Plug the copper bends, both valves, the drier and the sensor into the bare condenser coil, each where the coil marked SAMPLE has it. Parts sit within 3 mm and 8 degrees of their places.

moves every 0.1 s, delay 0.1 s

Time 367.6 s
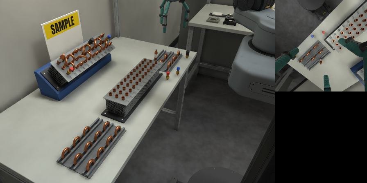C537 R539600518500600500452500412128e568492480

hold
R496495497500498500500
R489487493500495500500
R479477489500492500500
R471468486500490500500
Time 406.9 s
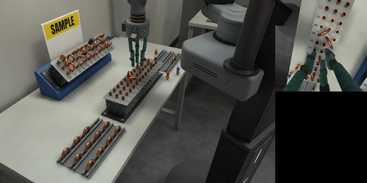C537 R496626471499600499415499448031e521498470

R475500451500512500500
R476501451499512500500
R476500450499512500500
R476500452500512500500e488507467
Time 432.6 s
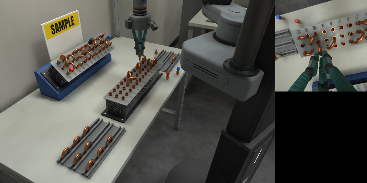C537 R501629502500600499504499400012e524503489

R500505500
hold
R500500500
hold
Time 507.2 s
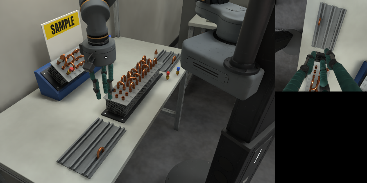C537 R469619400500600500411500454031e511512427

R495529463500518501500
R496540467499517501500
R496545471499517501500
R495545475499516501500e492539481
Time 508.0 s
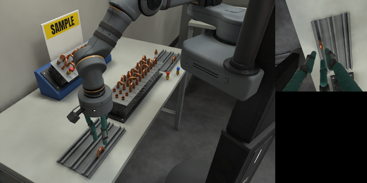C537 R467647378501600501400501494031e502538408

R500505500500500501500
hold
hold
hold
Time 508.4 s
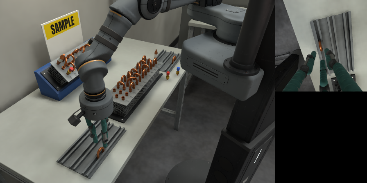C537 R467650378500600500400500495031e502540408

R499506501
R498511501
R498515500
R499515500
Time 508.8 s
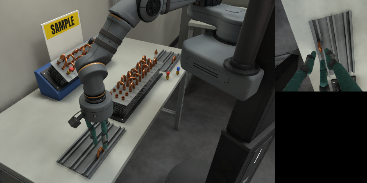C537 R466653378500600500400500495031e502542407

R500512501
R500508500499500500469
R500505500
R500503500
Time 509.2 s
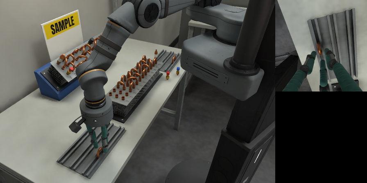C537 R466658378500600500400500495030e501546407

hold
hold
hold
R500500500
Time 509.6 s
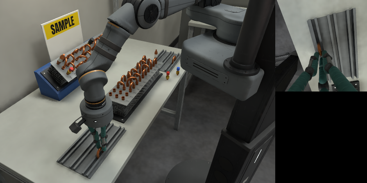C537 R466659378500600500400500495012e500547407

hold
hold
R500492500
R500481500500499500500
R500466502500495500500
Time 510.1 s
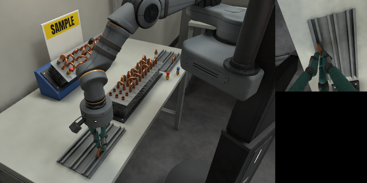C537 R466658378500600500400500495012e501546407

R501454505501491500500
R501448511501487500500
R503450518501484499500
R506461525500482499500
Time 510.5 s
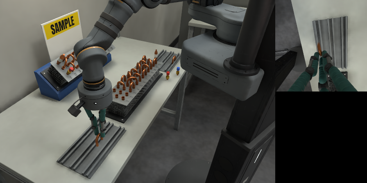C537 R466639380499600500402499482012e504531411

R508474530500481499500
R509488533501481499500
R508498534501481499500
R507503533501480499500
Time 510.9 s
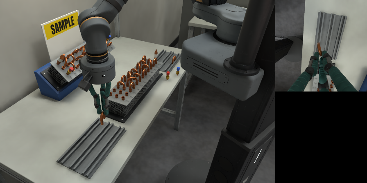C537 R469627393499600499410499456012e509519420

R507502532500481499500
R508500531500481500500
R508498530500481500500
R507498530501481500500
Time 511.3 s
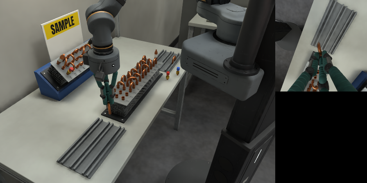C537 R471627407499600499427499432012e511515429

R507499530501482499500
R507500531501482499500
R507500531500481499500e507497519
R508500531500481500500
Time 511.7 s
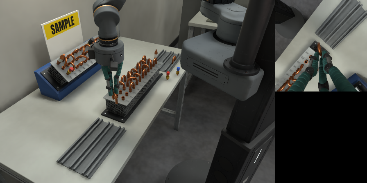C537 R474627420500600500449500414012e513512437

R509501531500481500500
R509502530500481500500
R507501526500482500500
R505501521501482500500
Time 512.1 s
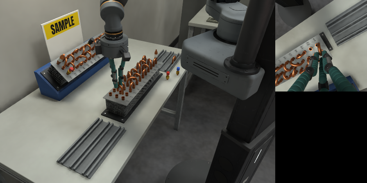C537 R477627434500600499476499403012e516510445

R504502516501482499500
R502506510500486499500
R501510506500492500500
R500511503
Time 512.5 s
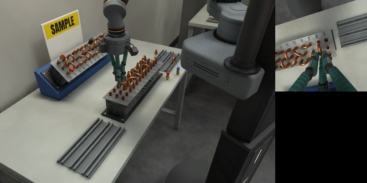C537 R479629441501600500502500400012e516510449

R501510501
hold
R500502499
R500500500500499500500
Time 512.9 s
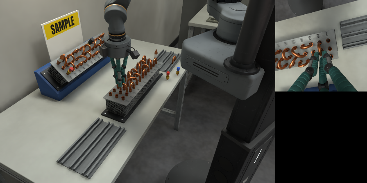C537 R479632442500600500504500400012e515512449

R500500500
hold
hold
R499502500498500500500
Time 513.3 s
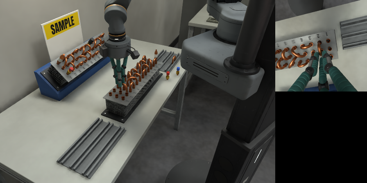C537 R479633442500600500505500400012e515513449

R498504500496500500500
R499505500
R500505500
R501505499
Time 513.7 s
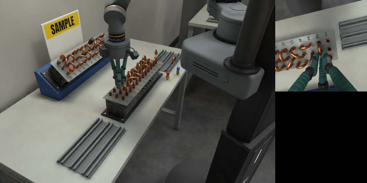C537 R479634442500600496505496400012e514514451

R501506499
R500506500
R500505500499500500500
hold
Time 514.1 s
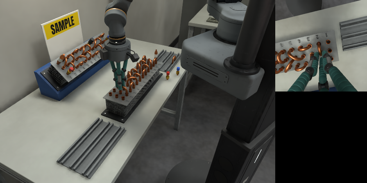C537 R479637442500600496505496400012e514515450

R500500500
hold
hold
R500500500500500500515
R500500500500500500507
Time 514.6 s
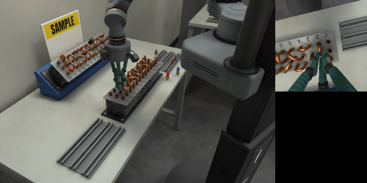C537 R479637442500600496505496400012e513516451

hold
hold
R500497500
R501489499
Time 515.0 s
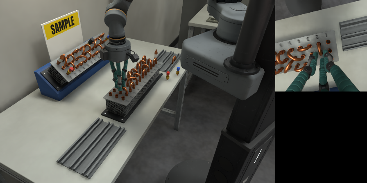C537 R479637442500600496505496400019e513516451

R503481502500502500500
R508477509500506500500
R515481520501510499512
R523491532501514499500
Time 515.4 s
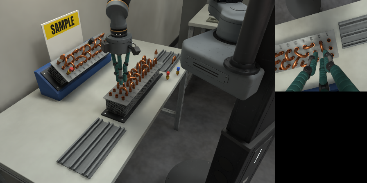C537 R480630443500600496501496400019e517510452

R529499541500516499500
R532501543500517499500
R532499544501518499500e524495525
R531498545501518499500e525496526
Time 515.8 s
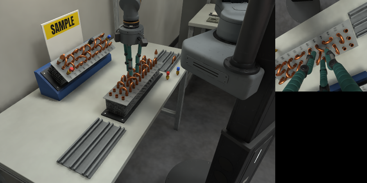C537 R492628460500600496478496403031e526506462

R531498546501518499500e523496527
R533501548501518499500e525498527
R534503547501518499500e523500528
R534503546501518499500e523500528
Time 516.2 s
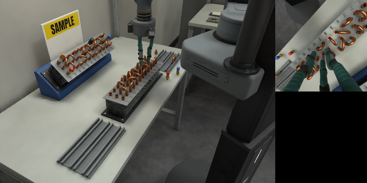C537 R507628483500600497449498414031e537504474

R533503543501517500500
R533503543501517500500
R533501543501518499500
R534499545501518499500
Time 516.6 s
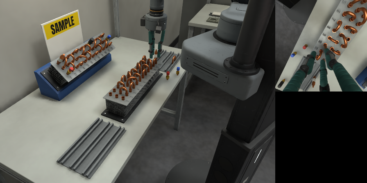C537 R521629503500600498428498431031e547505487

R533498545501518499500
R534498546501518499500
R534498548501518500500
R534498547501517500500
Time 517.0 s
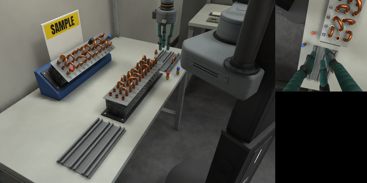C537 R535628523500600498412499453031e557506498

R534501546501517499500
R533507544501517499500e523515521
R530516541502517500500
R525528535502516500500
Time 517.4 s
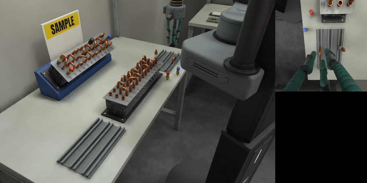C537 R549630544500600499403499478031e568510510

R518536528501513500500
R510537518501509499500
R505530510502505499500
R501519503502502500500
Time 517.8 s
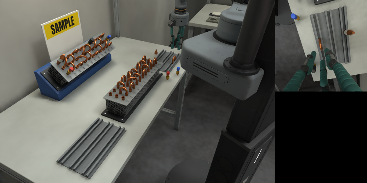C537 R556644554500600499400500495031e572524520

R500510500
R500504500
hold
R499500500
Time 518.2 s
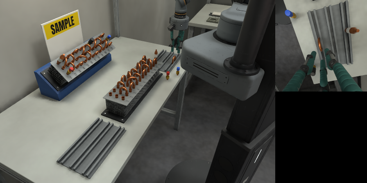C537 R557648555500600500400500496031e572528521

hold
hold
R500506500500499500500
R500513501
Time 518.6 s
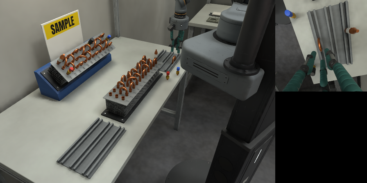C537 R557648555500600500400500496031e571528521

R499517501500499500500
R499518501
R499515501
R500510501500500500469
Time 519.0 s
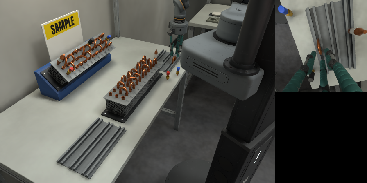C537 R556656555500600500400500495031e570534523

R501505500
R501502500
hold
hold
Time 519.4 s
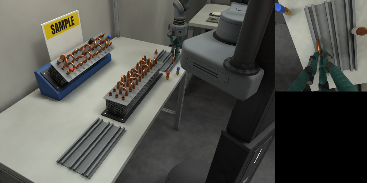C537 R556658555500600500400500495013e570536524

hold
R499492500
R499483499
R496469494500499500500
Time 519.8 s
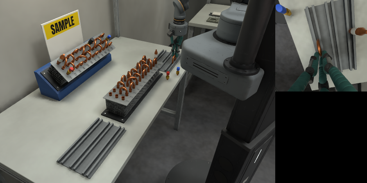C537 R556656555500600500400500495012e570535523

R492458487500498500500e500463483
R487455480499497500500e498460478
R482457474499496500500e494463476
R477461471499494499500
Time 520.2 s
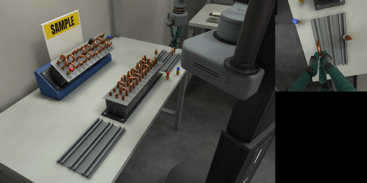C537 R553641550499600501400499492012e570521517

R475464469499493499500
R472470466498493500500
R468476462498492500500
R466487460499491500500
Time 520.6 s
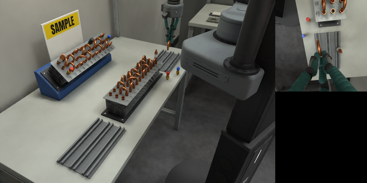C537 R541624534500600501402500481012e566506505

R466497459499491500500
R466500459499490500500
R466499459499490500500
R466500457499491500500
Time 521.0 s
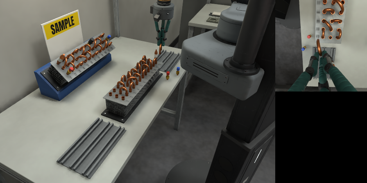C537 R527621516500600500406500467012e557501494

R465501457500491500500e478501475
R465500459500491500500e478500475
R466499460499491501500e477500479
R464500459499490501500e475502478
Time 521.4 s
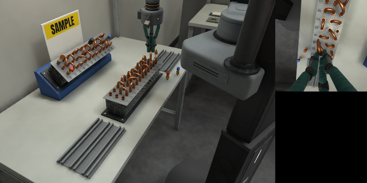C537 R513621497500600501411500454012e546501483

R462501458499491500500e473504477
R462500458500491500500e473505476
R464500458500491500500
R465500458499490501500
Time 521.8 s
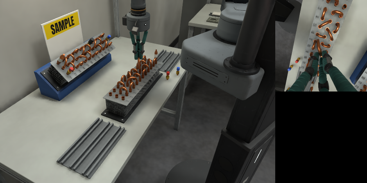C537 R497622479500600501418501442012e535502473

R464499459499490501500
R463498459500491500500
R463498458500492500500
R468503461500493501500
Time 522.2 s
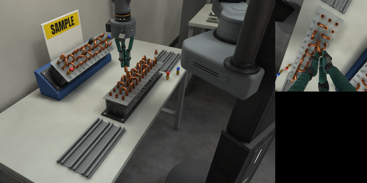C537 R482621460501600500427501431012e524504462

R474509466500494501500
R482516476
R488521485499498501500
R495519494
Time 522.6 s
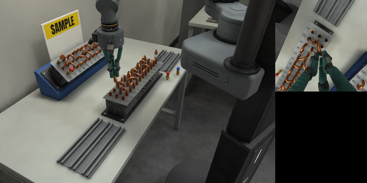C537 R473625447501600501432501427012e514510453

R500513499
hold
R501501500
hold
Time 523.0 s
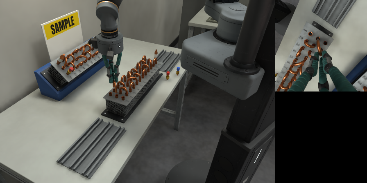C537 R472631445500600500433499426012e511514452

hold
R500501500
R500503500499500501500
R501505499498500501500
R502506499498500501500
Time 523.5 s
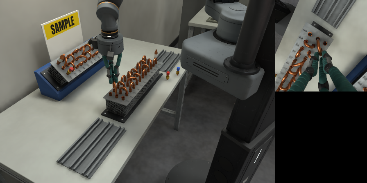C537 R471631445499600499433499426012e512514452

R501506499
R501507500499500501500
R500507500
R500506500
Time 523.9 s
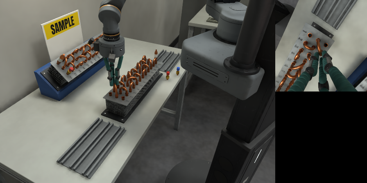C537 R472635445498600497433496426012e512516452

R500506500
R501505500
R501503500
hold
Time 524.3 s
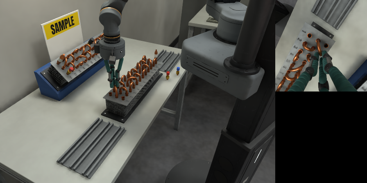C537 R472637445497600497433496426011e511517453

R500502501
hold
R500500500500500500500
hold
hold
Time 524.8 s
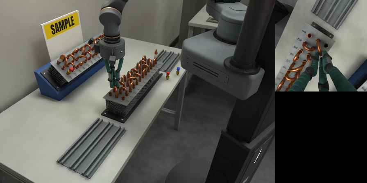C537 R472637445497600497433496426011e511517453

hold
R500500500500500500515
R500500500500500500507
hold
hold
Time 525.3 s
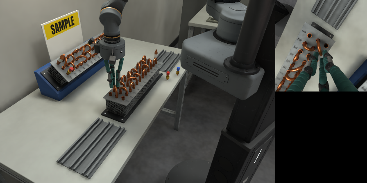C537 R472637445497600497433496426018e511517453

hold
R500494499
R501487499
R505479502
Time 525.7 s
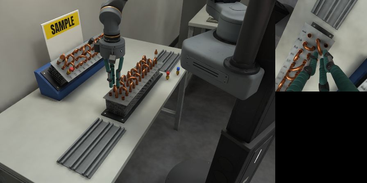C537 R472635445497600497433496426019e512517453

R511475508501501499500
R520482517
R528492525500502499514
R536498530500504499500
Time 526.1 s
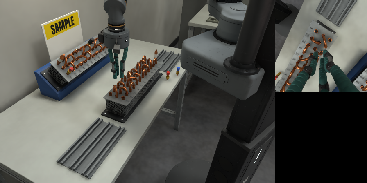C537 R477627448498600498432497426019e517509455

R542500532500504499500
R543501532500505499500
R542501533501506499500
R541501534501506499500
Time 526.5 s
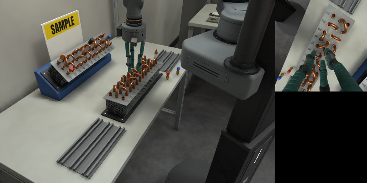C537 R496626464498600498427497432033e528504463

R541500535500506499500
R541499534500506499500e529496520
R541499534501505499500
R542501533501505498500
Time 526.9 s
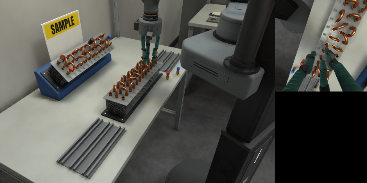C537 R513626480498600498421498439033e540501473

R540503533501505498500
R538510532501504499500
R537519530501503500500
R534530526501502499500
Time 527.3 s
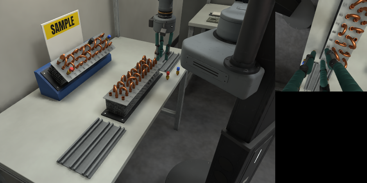C537 R530629495499600499417499444033e551501482

R527538522501502499500
R516537516
R508530509
R503519504
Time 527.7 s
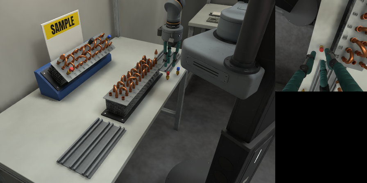C537 R540643503500600500416500446033e552512494

R500511501
R499505500
hold
hold
